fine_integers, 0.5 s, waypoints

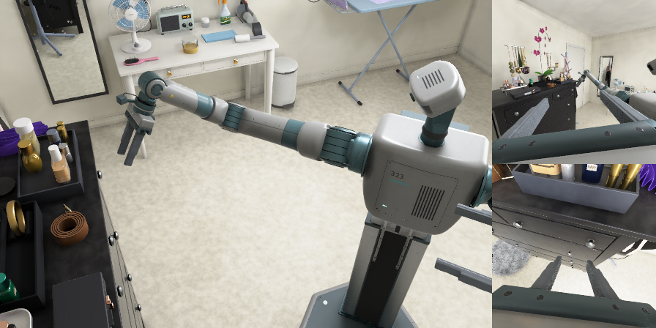R 294 -888 122, 47 -24 -85, -57 -81 -9, 62. L 457 71 397, -13 -99 -7, -98 12 15, 128. Camera 1119 -62 1085, -67 -31 -67, -42 91 0
29393,-88817,12206,27953,-9295,8381,6222,45695,7117,39672,12419,-12126,9729,12800

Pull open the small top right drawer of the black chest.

30085,-94232,8388,26721,-10973,6409,6222,45770,7068,39656,12405,-12130,9733,12800
